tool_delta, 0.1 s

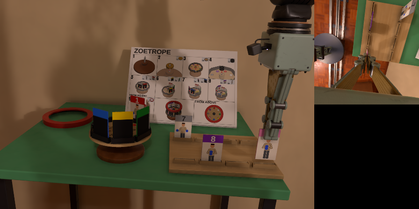R 295 260 638, 0 100 0, 5 0 100, 1. Camera 377, 1 30 95, 100 -3 0

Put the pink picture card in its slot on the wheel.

R501500468500500500499
